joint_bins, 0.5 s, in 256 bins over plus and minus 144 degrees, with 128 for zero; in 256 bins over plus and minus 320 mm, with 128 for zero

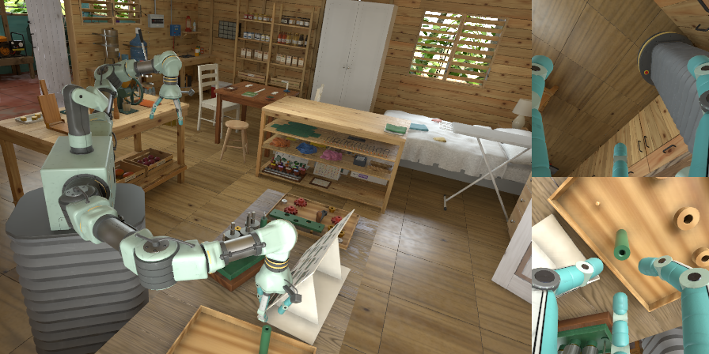R joints 101 63 -95 71 -127 118 -18, 512 -521 182, 0 0 -100, -97 23 0, 44, tips 0 -30 147, 26 15 146, -26 15 147. L joints -2 122 27 100 -102 134 -90, 329 439 414, 0 0 -100, 44 -90 0, 142, tips 0 82 147, 71 -41 147, -71 -41 147. Torso joints 427. Base. Camera 216 -1167 910, 32 84 -43, 95 -30 10

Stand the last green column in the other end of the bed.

121 129 130 129 130 121 132 79 128 128 128 128 128 128 128 128 128 128 128 128 128 128 128 128 255 128 128 128 128 128 128 128 128 128 128 128 128 128
